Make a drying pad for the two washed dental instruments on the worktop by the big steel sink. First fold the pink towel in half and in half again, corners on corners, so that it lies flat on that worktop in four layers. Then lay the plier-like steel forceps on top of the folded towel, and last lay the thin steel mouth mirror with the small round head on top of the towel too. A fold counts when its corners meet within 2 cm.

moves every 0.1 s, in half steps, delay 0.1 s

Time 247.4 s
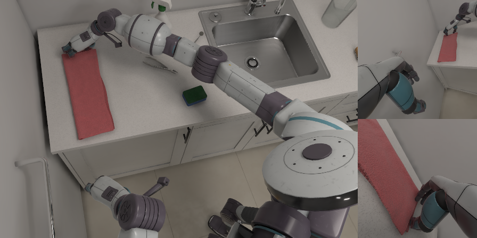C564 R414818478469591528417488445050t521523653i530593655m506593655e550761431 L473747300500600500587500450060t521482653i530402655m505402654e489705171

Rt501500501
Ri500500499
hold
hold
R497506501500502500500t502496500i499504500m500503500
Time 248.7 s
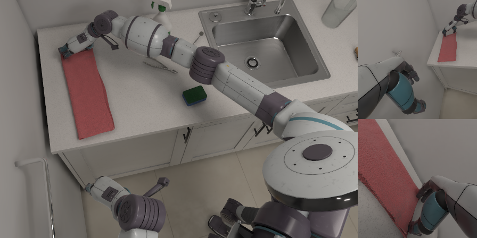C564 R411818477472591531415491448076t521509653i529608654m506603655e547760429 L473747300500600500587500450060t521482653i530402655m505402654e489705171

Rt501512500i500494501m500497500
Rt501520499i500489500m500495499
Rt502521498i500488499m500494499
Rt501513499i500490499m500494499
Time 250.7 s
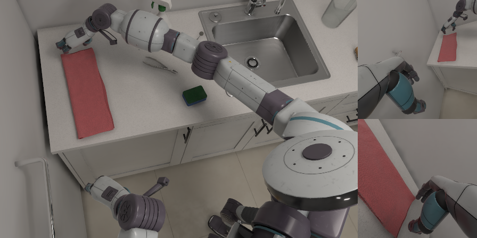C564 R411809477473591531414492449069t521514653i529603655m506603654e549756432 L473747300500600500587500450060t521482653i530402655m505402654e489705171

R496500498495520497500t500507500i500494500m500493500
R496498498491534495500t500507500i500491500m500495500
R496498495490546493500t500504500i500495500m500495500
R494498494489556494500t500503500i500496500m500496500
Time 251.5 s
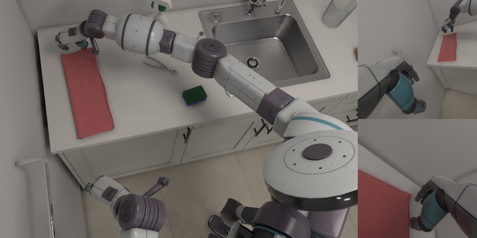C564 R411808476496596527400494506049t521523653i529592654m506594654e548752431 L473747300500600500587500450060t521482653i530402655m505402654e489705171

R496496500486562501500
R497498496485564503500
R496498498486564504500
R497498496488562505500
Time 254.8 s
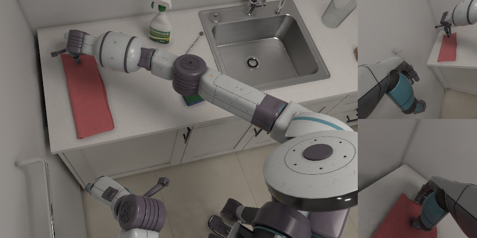C564 R411818473500600499464501593049t521524653i529593654m506593654e529750411 L473747300500600500587500450060t521482653i530402655m505402654e489705171

R499508502
Ri500495500m500496500
Rt501505500i500495500m500496500
Rt501505500i500495500m500496500
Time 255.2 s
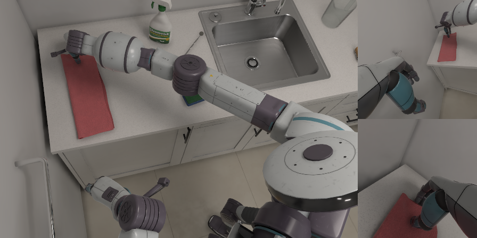C564 R411818472500600499464501593042t520526654i529588654m506589654e529750411 L473747300500600500587500450060t521482653i530402655m505402654e489705171

Rt501506500i500495500m500496500
Rt501506499i500495500m500496500
Rt501507499i500495500m500496500
Ri500495500m500496500
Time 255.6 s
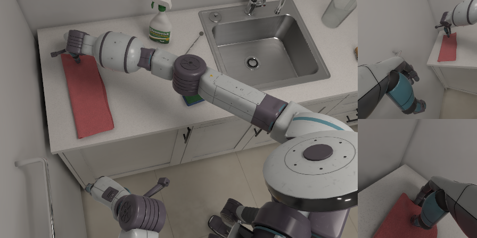C564 R411818472500600499464501593033t521530653i529581655m506584654e529750411 L473747300500600500587500450060t521482653i530402655m505402654e489705171

R500508504i501495500m500496500
Rt500504500i501495500m500496500
Rt500504500i500495500m500496500
Rt500505500i500495500m500495500
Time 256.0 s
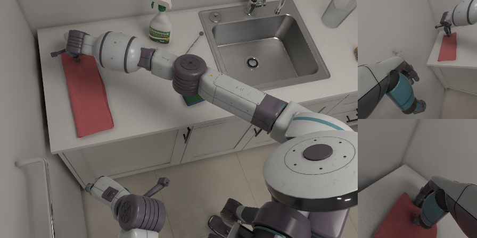C564 R411818472500600499464501593024t521533653i530575655m506579654e529750411 L473747300500600500587500450060t521482653i530402655m505402654e489705171

Rt500505500i500495500m500495500
Rt501506500i500495500m500495500
Rt501506500i500494500m500495500
Rt501506500i500494500m500495500
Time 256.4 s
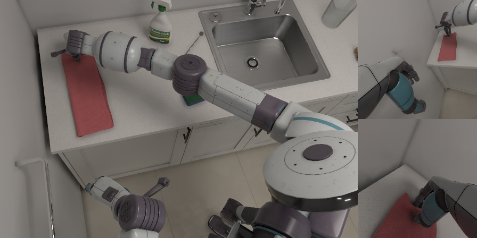C564 R411818472500600499464500593014t521537654i530569655m506573654e529750411 L473747300500600500587500450060t521482653i530402655m505402654e489705171

Rt500501500i500494500m500495500
Ri500493499m500495500
Rm500495500
Rm500495500
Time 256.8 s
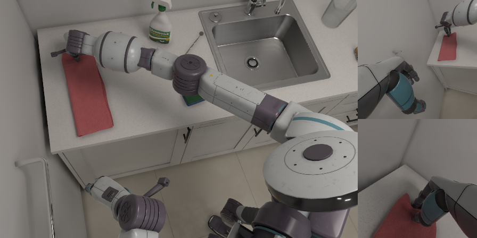C564 R411818473500600500465500593009t521536654i530564655m506568655e529750411 L473747300500600500587500450060t521482653i530402655m505402654e489705171

Rm500494500
Rt500505499m500499499
Rt501515497i499491497m500497498
Rt502525493i499484494m501494496
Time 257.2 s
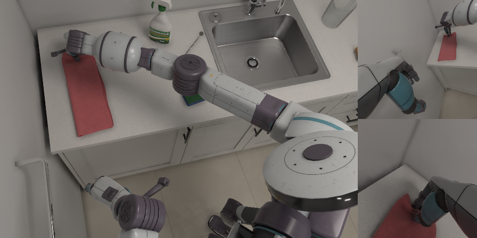C564 R411818473500600500465500594007t521536654i530563655m506564655e529750411 L473747300500600500587500450060t521482653i530402655m505402654e489705171

Rt504533489i498479491m501491495
hold
Rm500491496
hold
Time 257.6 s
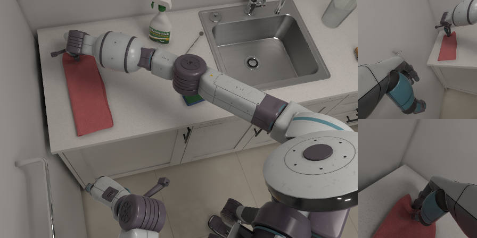C564 R411818473500600500465500593002t521539654i531561654m506563654e529750411 L473747300500600500587500450060t521482653i530402655m505402654e489705171

Rt503532488
hold
Rm501492496
hold
R502496501
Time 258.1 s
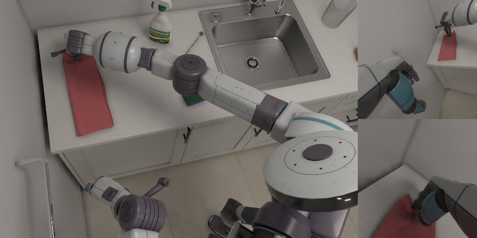C564 R411818473500600500465500593002t521539654i531561654m505562654e529750411 L473747300500600500587500450060t521482653i530402655m505402654e489705171

R503482495
R504462488
R509446480
R513432468
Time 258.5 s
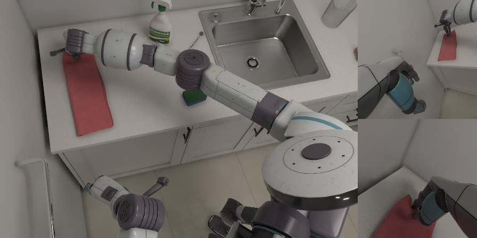C564 R411813471500600500465500594002t521539654i531561654m506562654e533749416 L473747300500600500587500450060t521482653i530402655m505402654e489705171

R517428459
R518426450e528474540
R521432445e525472534
R522438439
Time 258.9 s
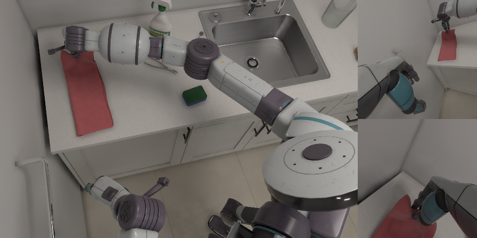C564 R414797461499600501465499593002t521539654i531561654m506562654e540745425 L473747300500600500587500450060t521482653i530402655m505402654e489705171

R525444434
R526454427499500497500
R526460423503500499500
R528472419508500502500
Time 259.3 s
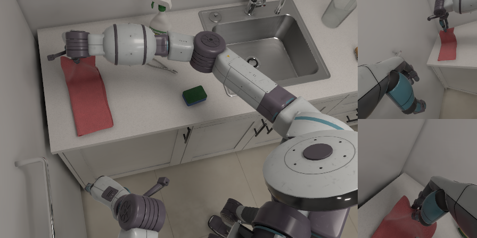C564 R420785447499600502465498594002t521539654i531561654m506562654e545742431 L473747300500600500587500450060t521482653i530402655m505402654e489705171

R530484419514500503500e511498513
R530496416516500504500e508502507
R529504418516500504500e502506501
R528516419518500505500e498514495
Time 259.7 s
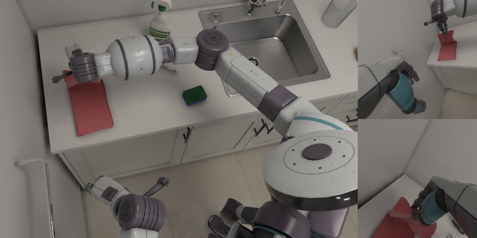C564 R426782429495599513465486593001t521540653i531561654m505562654e548742434 L473747300500600500587500450060t521482653i530402655m505402654e489706171

R529530422518500505500e494520490
R526538423518500505500e490522485
R526548427518500505500t503531489e487526482
R523556433518500505500e485532478
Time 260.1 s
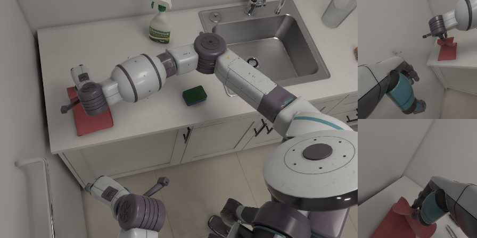C564 R431788413490596526466472590001t521540653i531561655m505562654e547746432 L473747300500600500587500450060t521482653i530402655m505402654e489705171

R522560439517500507500m501491495e484534475
R520570447515500506500e486538476
R516568454512500504500e487538474
R512562465506500501500e489536478
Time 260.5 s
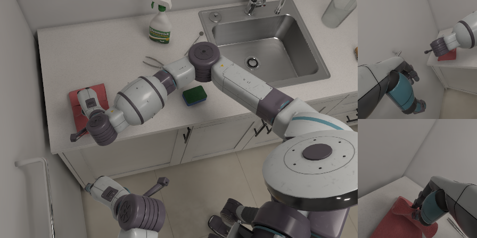C564 R435801401485591538468460586001t522540653i531561655m505563654e544753428 L473747300500600500587500450060t521482653i530402655m505402654e489705171

R509552475e493528483
R507542483501500498500
R505530491
R502518496
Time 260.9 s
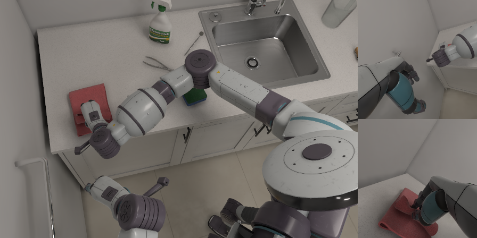C564 R437812396485591540468458585001t522541653i531562655m505563654e542760424 L473747300500600500587500450060t521482653i530402655m505402654e489705171

hold
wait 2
Rt502524492i498488495m501497497
Rt501507497i499507500m500510499
Rt500492500i499519501m501515500
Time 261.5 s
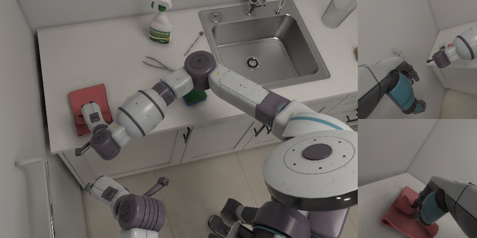C564 R437813396485591539468458585001t522541653i531562655m505563654e542761423 L473747300500600500587500450060t521482653i530402655m505402654e489705171

Rt500488500i499521499m500520500
Rt500485501i499520498m500517500
Rt500492500i500510499m500509500
Rt500498500i500502500
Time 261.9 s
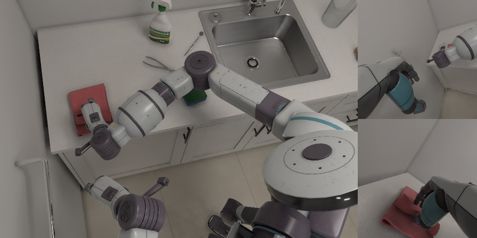C564 R437813396485591539468458585032t521532653i530584654m506584654e542761423 L473747300500600500587500450060t521482653i530402655m505402654e489705171

Rt500501500m500499501
hold
hold
hold
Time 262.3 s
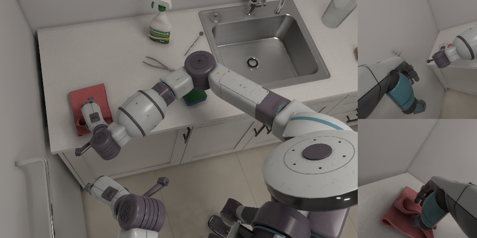C564 R437813396485591540468458585036t521530653i530586654m506586655e542761423 L473747300500600500587500450060t521482653i530402655m505402654e489705171

hold
R503502495494500499500
R504504488487500495500
R511506479481500492500
R517506468475500491500
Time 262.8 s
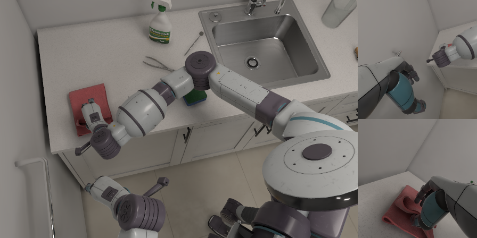C564 R438814394487593535467462587035t521530653i530586654m506586655e543762423 L473747300500600500587500450060t521482653i530402655m505402654e489705171

R525504459477500492500e505510503
R530500453481500492500e503508499
R527490458484500491500e501506498
R522476469483500493500e502500501
